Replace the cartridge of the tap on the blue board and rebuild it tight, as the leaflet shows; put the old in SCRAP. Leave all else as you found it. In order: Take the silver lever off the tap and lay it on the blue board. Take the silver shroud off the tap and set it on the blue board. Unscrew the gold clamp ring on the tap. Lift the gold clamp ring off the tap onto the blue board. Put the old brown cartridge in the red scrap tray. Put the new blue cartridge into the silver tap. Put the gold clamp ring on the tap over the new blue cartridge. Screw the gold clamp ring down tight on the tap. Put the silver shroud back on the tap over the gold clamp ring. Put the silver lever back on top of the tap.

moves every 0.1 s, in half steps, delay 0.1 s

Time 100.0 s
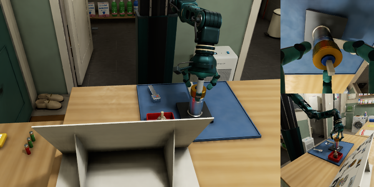C536 R552633441503598520515480597066t500459652i536521652m464521652e541576511

hold
R500500500
hold
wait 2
Rt500506500i495497500m505497500
Rt500511500i491495500m510494500
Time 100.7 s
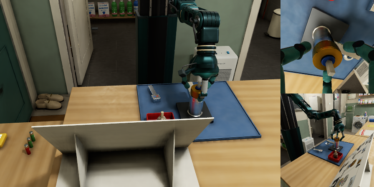C536 R552633441500598520500480598066t500459652i536521652m464521652e541576512

Rt500512500i490494500m510494500
hold
Rt500508497i490494496m510494496
R499502502500504500500t500520491i475486487m526485487
R499502502500524500500t500531484i463479476m538478475
R499500502502550501500t500532484m538478475
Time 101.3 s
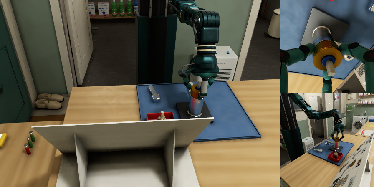C536 R552633441500598520501480598049t500467652i528516652m471517652e541576512

R497500501502576501500t500531485
R496500503500596500500t500530485
R498500504500610500500
R498500504503616499500
R498498504503616499500
